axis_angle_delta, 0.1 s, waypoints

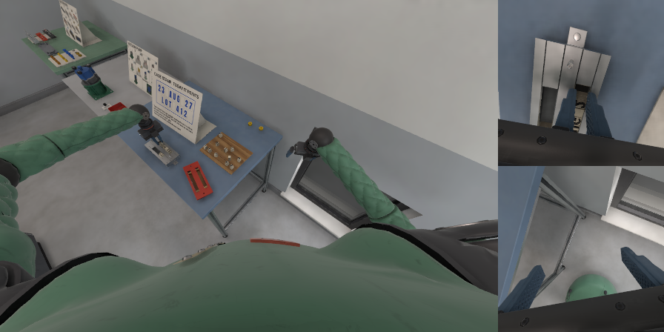R 583 -309 107, 28 8 -96, -18 -98 -13, 110. L 817 458 38, 0 0 -100, 69 -72 0, 15. Base. Camera 130 -5 798, 52 -5 -85, -10 -99 0

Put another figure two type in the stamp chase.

right position: 0.0 0.0 0.0; rotation: -0.33 0.24 0.91 0.5
left position: 0.1 -0.1 0.0; rotation: -0.69 -0.72 0.12 0.3; gripper: 1.0
base: 0.0 0.0 0.0
